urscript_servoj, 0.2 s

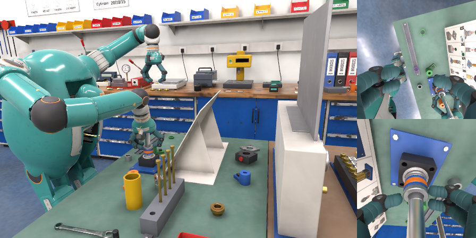R joints 73 41 -67 102 87 -71 -122, 399 6 83, -9 37 -92, -97 -26 0, 37, tips 0 -29 130, 12 25 130, -12 24 131. L joints 127 93 -99 127 -62 87 40, 323 275 307, 0 0 -100, 96 -28 0, 48, tips 0 33 129, 12 -32 131, -12 -32 131. Torso joints 483. Base. Camera 843 -850 457, -33 91 -26, 94 33 -4
servoj([1.2795, 0.7072, -1.1656, 1.7861, 1.5104, -1.2379, -2.1366]) # right
rq_move(180) # right
set_thumb([0.000, -0.029, 0.130]) # right
set_index([0.012, 0.025, 0.130]) # right
set_middle([-0.012, 0.024, 0.131]) # right
servoj([2.2203, 1.6246, -1.7304, 2.2202, -1.0870, 1.5197, 0.6900]) # left
rq_move(158) # left
set_thumb([0.000, 0.033, 0.129]) # left
set_index([0.012, -0.032, 0.131]) # left
set_middle([-0.012, -0.032, 0.131]) # left
set_torso([0.483])
set_base([0.000, 0.000, 0.0000])

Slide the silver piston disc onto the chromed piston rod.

servoj([1.2802, 0.7069, -1.1652, 1.7850, 1.5123, -1.2388, -2.1371]) # right
rq_move(156) # right
set_thumb([0.000, -0.035, 0.131]) # right
set_index([0.012, 0.032, 0.130]) # right
set_middle([-0.012, 0.032, 0.131]) # right
rq_move(157) # left
set_base([0.000, 0.000, -0.0002])
